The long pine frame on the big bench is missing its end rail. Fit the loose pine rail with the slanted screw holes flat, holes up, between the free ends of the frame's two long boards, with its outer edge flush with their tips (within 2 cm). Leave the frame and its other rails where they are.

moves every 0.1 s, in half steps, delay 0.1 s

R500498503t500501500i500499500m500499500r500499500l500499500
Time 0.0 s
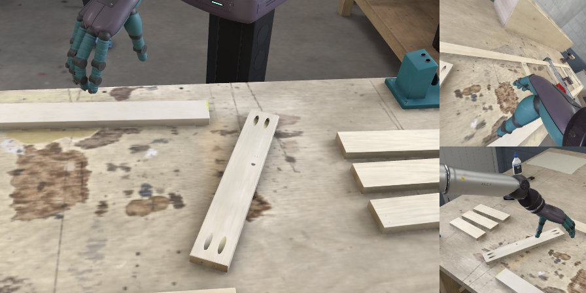C543 R464617416500600500440500420096t515488623i521606624m504606625r487607622l472604602e490529520

R513504501500508500500t500505501i500495501m500495500r500495500l500497502
R537514496500522500500i500493501
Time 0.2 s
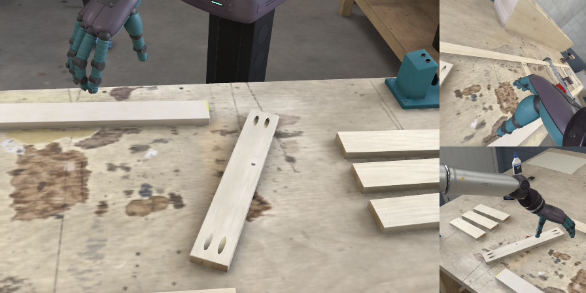C543 R464617416500600500440500420096t515489623i521604625m504606625r487606622l472603603e490529520

R570530492500540500500t500507501i500493501m500495500r500495500
R598544486500556500500i500496500m500495500r500495500l500497501
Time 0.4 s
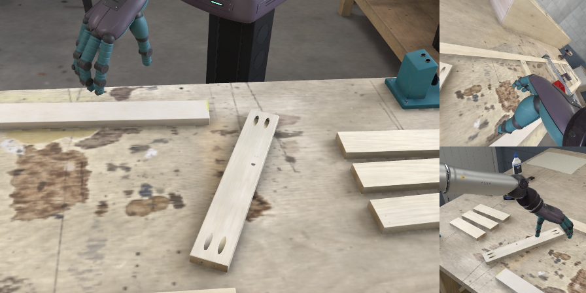C543 R467618415500600500434500425093t515493624i521599625m504602625r487602622l472602604e492530519

R613556483500566500500t500502500i499500500m500499500l500496502
R619560481498570501500t500509501i500496500m500498500
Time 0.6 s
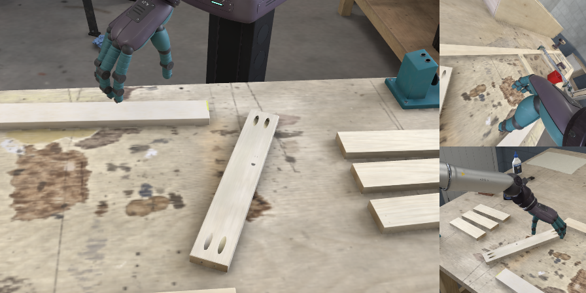C543 R476623414501600500422501438086t515497625i521596626m504599625r488598622l472599605e499532515

R619564481498572501500t500501500i500499500m500499500r500499500l500501500
R618566483498572501500t500508501i500496501m500497500l501499500
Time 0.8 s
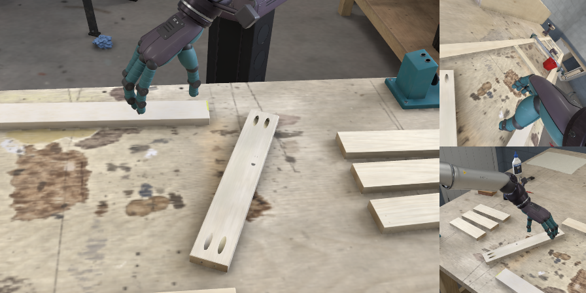C543 R487628412501600500410501456081t515500625i521595626m504598625r488597622l472598606e507536509

R616572484500572500500t500496499i500502500m500498500
R612578484500572500500m500499500
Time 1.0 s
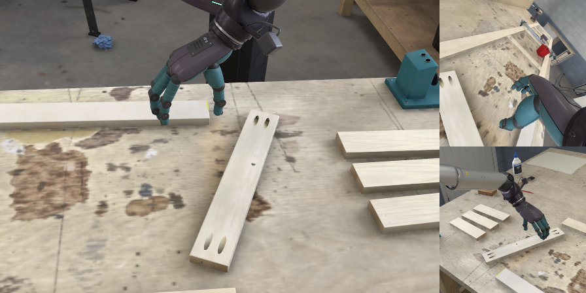C543 R497634410500600499403500477078t515502625i521594626m504597625r488597622l472598606e515543502

R601584487500568500500l500498501
R586588490500564500500t500498500
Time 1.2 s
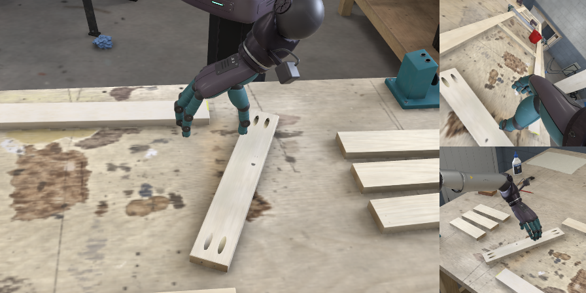C543 R507641408500600499400500498083t515498624i521596626m504596625r488597622l473597606e521553495

R563584495502552499500
R538572498502534499500
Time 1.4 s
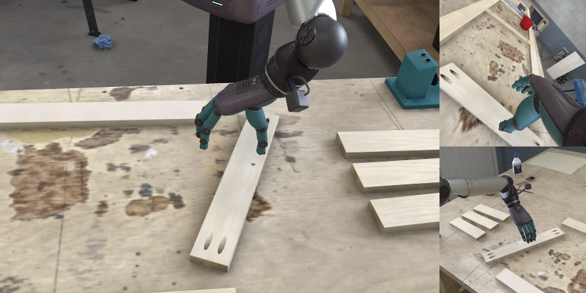C543 R514649407500600499402500517084t515497624i521596626m504596625r488597622l473596607e526565489

R517548500500518500500l500501500
hold
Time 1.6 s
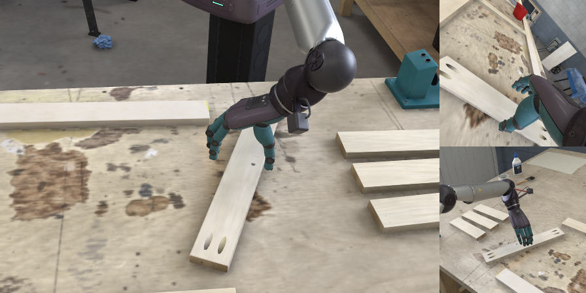C543 R518655406500600500404500527084t515497624i521596626m504596625r488597622l472595607e528575485

Rl500502499
hold
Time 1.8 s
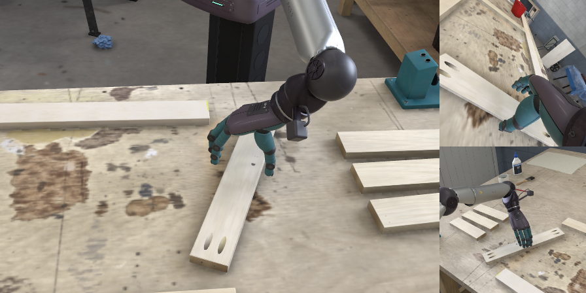C543 R518657406499600500404499529084t515497624i521596626m504596625r488597622l472597606e528578484

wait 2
Rl499502499
hold
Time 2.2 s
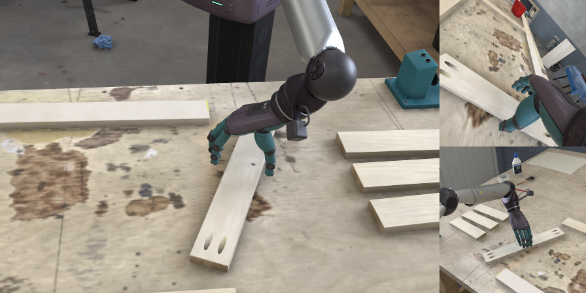C543 R518657406500600500404500529084t515497624i521596626m504596625r488597622l473595607e528578484

R499496506
hold
hold
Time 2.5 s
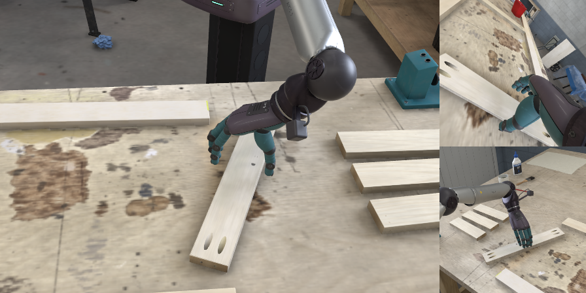C543 R518657406500600500404500529084t515497624i521596626m504596625r488597622l473594607e528578484

hold
R500500503
R500510503
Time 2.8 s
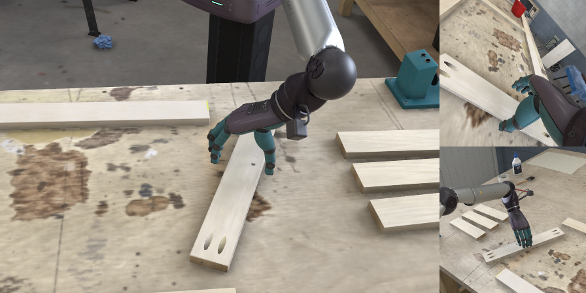C543 R518657407500600500404500529084t515497624i521596626m504596625r488597622l473594607e528577484

R500524503
R500534503
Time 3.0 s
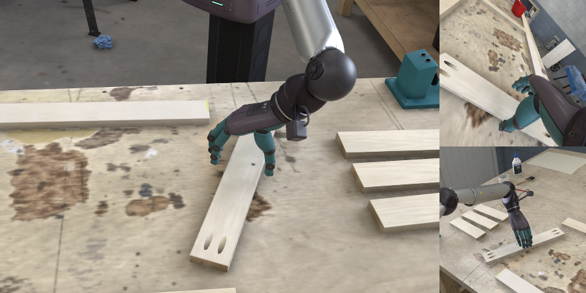C543 R518658406500600500404500529084t515497624i521596626m504596625r488597622l473594607e528578484

R500540503t500503500i500497500m500497500r500497500l500501500
R500534503t500509501
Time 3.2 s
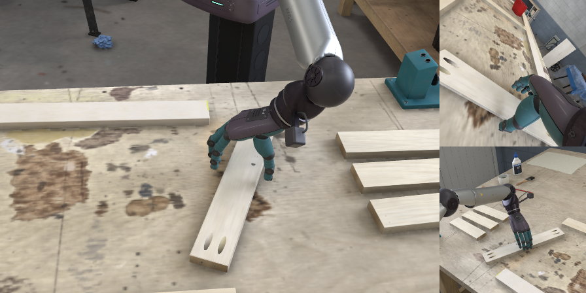C543 R518661406500600500404500529084t515497624i521596626m504596625r488597622l473594607e528579483

R500524503t500502500
Rt500511501i500495501m500497500
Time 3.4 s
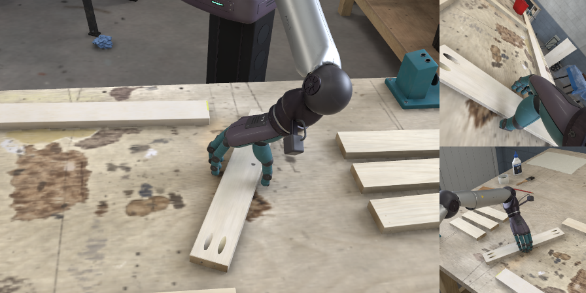C543 R518665406500600500404500529076t515502625i521593626m504594625r488594622l473595607e529581483

Rt500499500i501500500m500499500
Rt500497499i500501499
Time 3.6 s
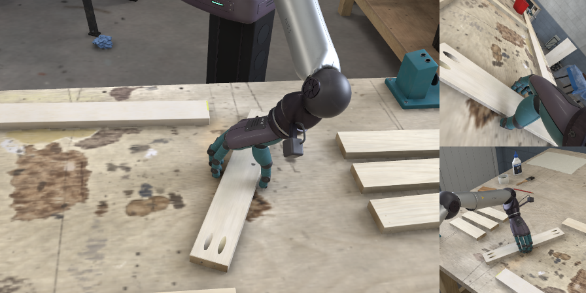C543 R518666406500600500404500529071t515506625i521591626m504592625r488594622l473595607e529582482

Rt500505499i500492499m500489500r500488500l500492502
Ri500489500m500488500l500491502
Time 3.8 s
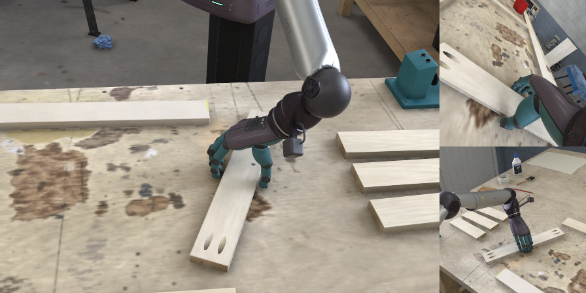C543 R518666406500600500404500529074t515503625i521592625m504592625r488594622l473594607e529582482

Rt500511500i500488500m500488500r500488500l500488501
Rt500499500i500500501m500500499r500495500l500494500
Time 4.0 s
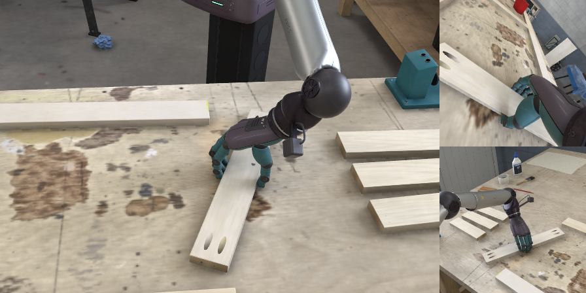C543 R518666406500600500404500529061t515508625i521584625m504584625r488584622l473586609e529582482

Rt500513499i500496500m500498499r500499500
Rt501528496i500489499m500495499r500498500
Rt502536493i499483497m500492499r500496499
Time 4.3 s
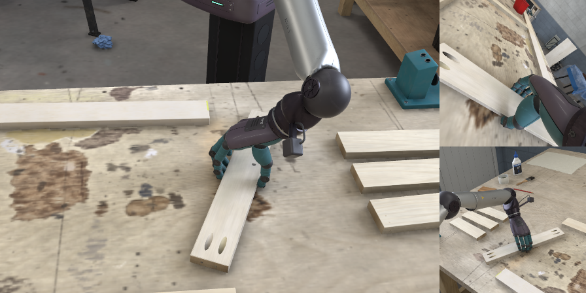C543 R518666406500600500404500529060t515509624i521583626m504583625r487583622l473582609e529582482

Rm500491499
R498494504t502535492i499479497m500488498l500497500
R498486504
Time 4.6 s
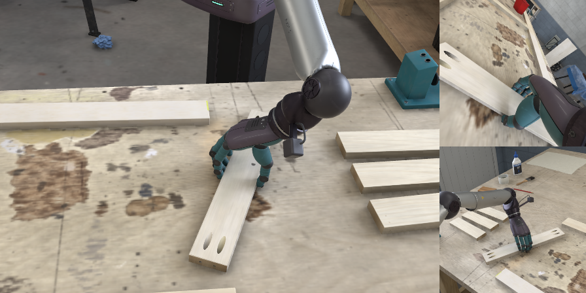C543 R518666406500600500404500529058t515511624i521583625m504583625r487583621l473581609e529582482

R500470503
R500450503
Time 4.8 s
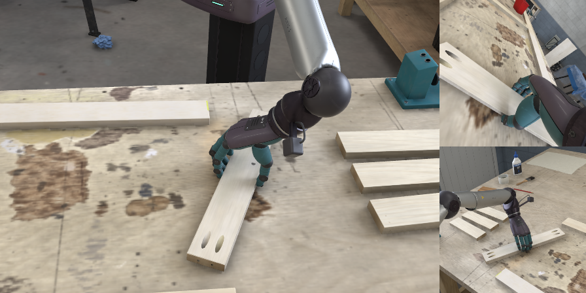C543 R518665406500600500404500529058t516511624i520583625m504583625r487583621l473579609e529582483

R500442503
R500444503
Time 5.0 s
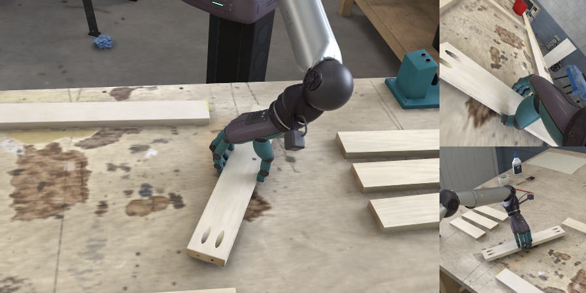C543 R518661406500600500404500529058t516511624i520583625m504583625r487583621l473579609e528580483

R500460503
R500476503
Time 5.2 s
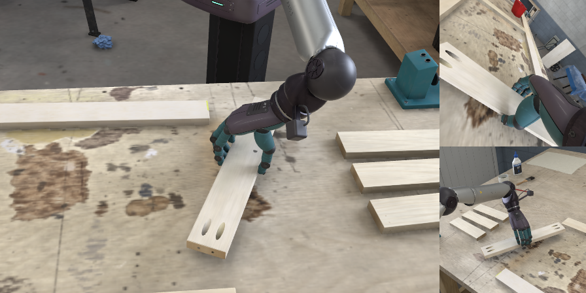C543 R518656406500600500404500529058t516511624i520583625m504583625r487583621l473579609e528578484

hold
hold
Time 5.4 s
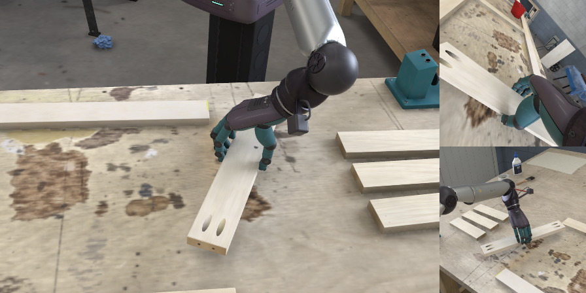C543 R518654406500600500404500529058t516511624i520583625m504583625r487583621l473579609e528576484

hold
R486492498502492499500
R473490490502480499500t500535492i500479497m501488498
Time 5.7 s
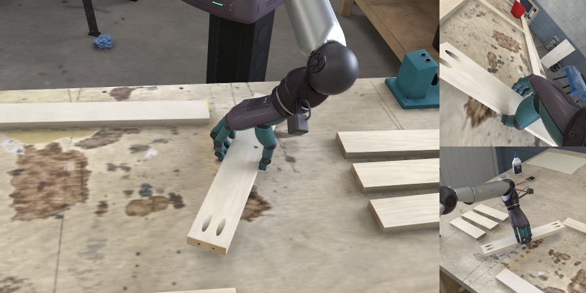C543 R518654406500600500404500529058t516511624i520583625m504583625r487583621l473579609e528576484

R452488480503466498500e473476500
R440492474504456499500e465472503
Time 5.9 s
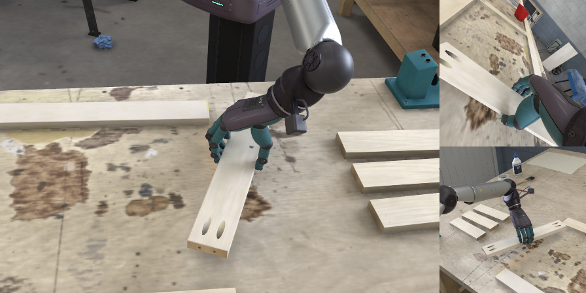C543 R515654405500600501402500522058t516511624i521583625m504583625r487583621l473579609e527575484

R435496470503452500500
R439504472503456500500
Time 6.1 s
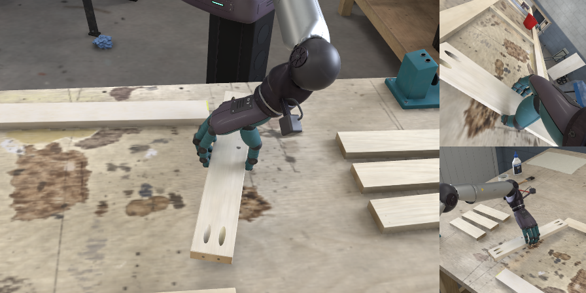C543 R510654402500600503400500508058t515511624i521583625m504583625r487583621l473579609e524573484

R451510476502466499500
R464516484502478499500
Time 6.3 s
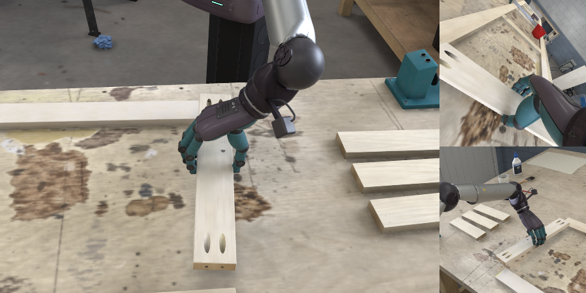C543 R504654400500600504400500495058t515511624i521583625m504583625r487583621l473579609e521570485

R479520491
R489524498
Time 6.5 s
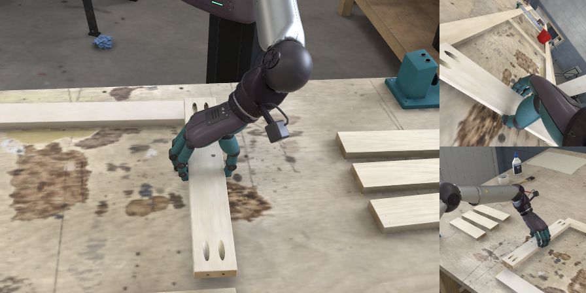C543 R501656398500600504401501489058t515511624i521583625m504583625r487583621l473579609e519570484

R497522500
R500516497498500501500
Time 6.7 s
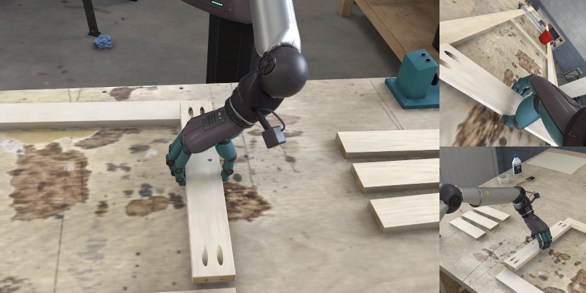C543 R501658398500600504401501488058t515511624i521583625m504583625r487583621l473579609e519572484

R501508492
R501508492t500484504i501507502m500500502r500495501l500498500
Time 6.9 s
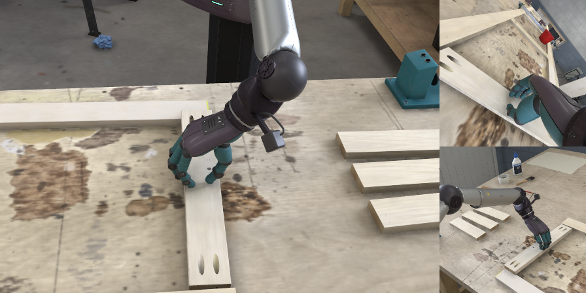C543 R501660397500600504401500488013t515540618i520564623m504572623r487579621l473579609e519573483

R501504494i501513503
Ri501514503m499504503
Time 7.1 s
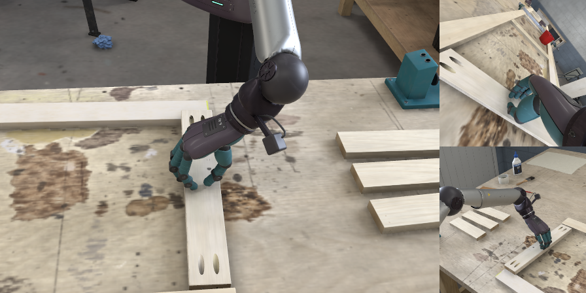C543 R501660396499600503401500488022t515532622i521566624m504572624r487577622l473578609e519574483

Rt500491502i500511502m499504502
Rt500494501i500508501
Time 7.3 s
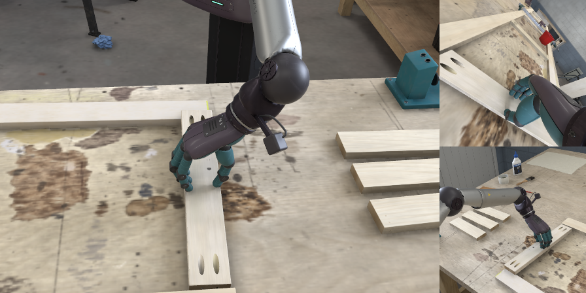C543 R501659395499600503401500488036t515522624i521573625m504573625r487575622l473577609e519575482

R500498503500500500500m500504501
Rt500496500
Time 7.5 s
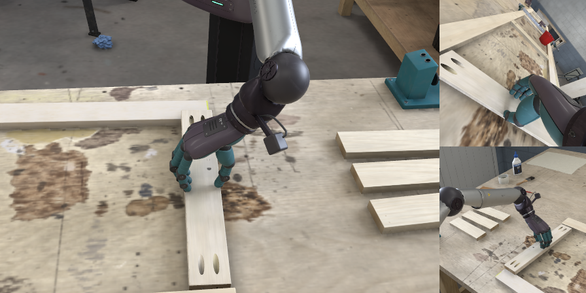C543 R501659395499600503401500488039t515521624i521576626m504573625r487575622l473577609e519575482

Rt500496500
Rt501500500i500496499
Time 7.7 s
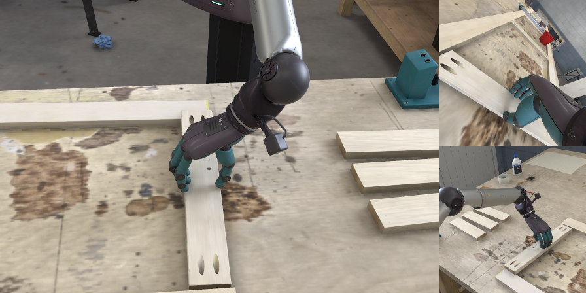C543 R501659395499600503401499488045t515518624i521580626m504575626r487575622l473577609e519575482

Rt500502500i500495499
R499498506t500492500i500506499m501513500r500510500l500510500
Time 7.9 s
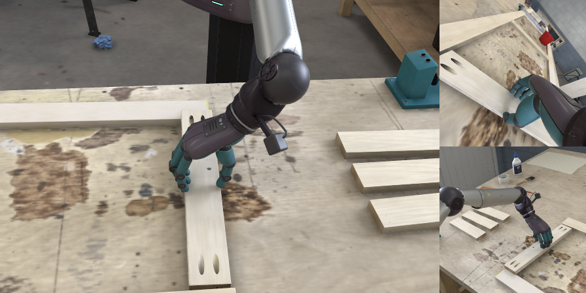C543 R501659395499600503401499488044t515517624i521578626m504575626r487575622l473577609e519575482

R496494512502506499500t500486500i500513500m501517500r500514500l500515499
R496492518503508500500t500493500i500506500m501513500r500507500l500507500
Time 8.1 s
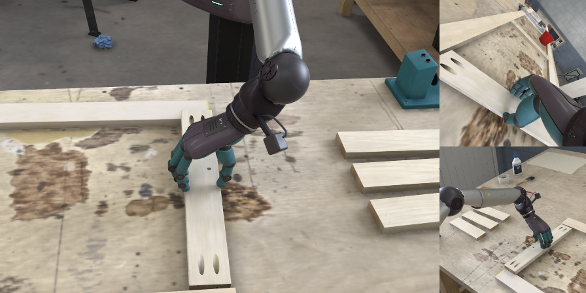C543 R501659396499600503401500488053t515513625i521581625m504582626r487580622l472583609e519575482

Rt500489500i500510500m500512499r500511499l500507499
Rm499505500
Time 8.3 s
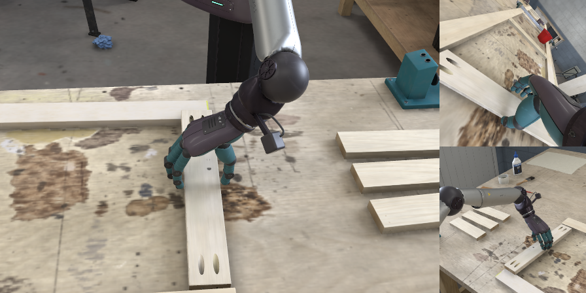C543 R500659397499600504400500491066t515507625i521586625m505591626r487586622l472589609e519574483

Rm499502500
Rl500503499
